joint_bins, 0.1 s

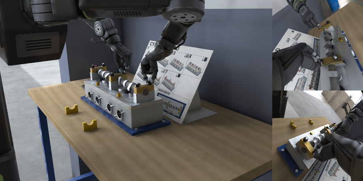R joints 93 46 -112 106 122 -49 -66, 426 -100 174, 0 -1 -100, -31 95 -1, 1, tips 11 29 104, 15 49 105, 6 36 59, -8 33 53, -17 33 48. L joints 109 47 -134 122 75 -23 15, 426 103 173, -1 1 -100, -42 91 1, 0, tips 12 -32 104, 13 -53 105, 6 -36 57, -8 -34 51, -18 -33 47. Torso joints 832. Base. Camera -124 -907 442, 50 82 -30, 85 -53 -3

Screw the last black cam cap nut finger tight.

137 131 116 138 108 147 169 0 128 127 128 128 128 128 128 128 128 128 128 128 128 128 128 112 132 148 117 164 108 67 0 128 128 128 128 128 128 128 128 128 128 128 128 128 128 128 128 128 128 128
